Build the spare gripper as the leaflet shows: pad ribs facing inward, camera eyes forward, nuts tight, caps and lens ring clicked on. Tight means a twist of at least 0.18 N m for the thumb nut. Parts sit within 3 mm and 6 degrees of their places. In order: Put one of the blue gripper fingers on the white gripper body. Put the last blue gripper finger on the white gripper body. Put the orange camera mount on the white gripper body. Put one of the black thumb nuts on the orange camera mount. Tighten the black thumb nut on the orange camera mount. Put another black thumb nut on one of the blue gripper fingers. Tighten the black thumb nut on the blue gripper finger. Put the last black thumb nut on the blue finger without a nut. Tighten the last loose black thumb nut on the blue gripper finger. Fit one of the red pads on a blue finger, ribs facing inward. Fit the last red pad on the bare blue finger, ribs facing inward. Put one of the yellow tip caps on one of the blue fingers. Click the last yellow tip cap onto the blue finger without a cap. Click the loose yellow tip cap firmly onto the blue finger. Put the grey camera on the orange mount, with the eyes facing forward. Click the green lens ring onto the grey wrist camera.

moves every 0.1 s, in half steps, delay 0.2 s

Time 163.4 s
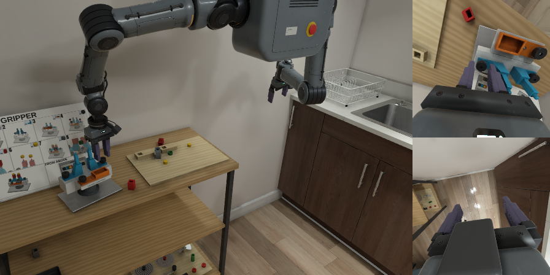C528 R606653670502595531582480554094e613606564 L407660510500600499464499407032e432534467

L500500500500406500500
L500500502500428500500
L500500500500460500500
L500500500500488500500
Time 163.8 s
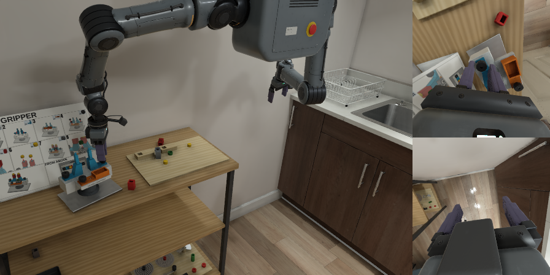C528 R606653670502595531582480554094e613606564 L406660510501600499524499403032e432534467

hold
hold
L500510500
L500520498500500498492
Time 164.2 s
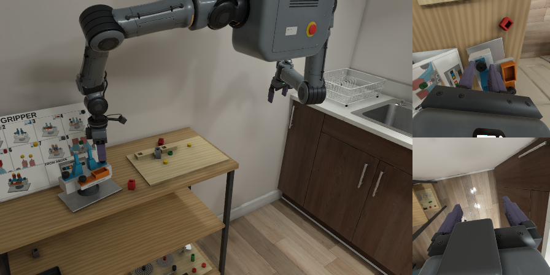C528 R606653670502595531582480554094e613606564 L406660510501600499529499404032e432535467

L500514498
hold
hold
hold
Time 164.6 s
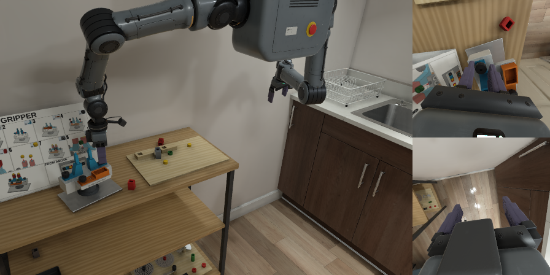C528 R606653670502595531582480554094e613606564 L406663510502600499529498404032e432537468

L500502500500500500492
hold
hold
L500500500500504500500
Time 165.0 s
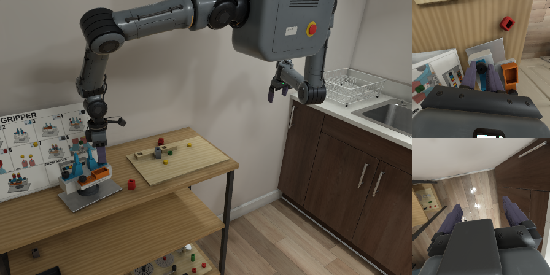C528 R606653670502595531582480554094e613606564 L406663510502600499529498404025e432537468

L500500500500528500500
L500500500500554500500
L500500500502580500500
L500500500502598500500
L500500500500604500500
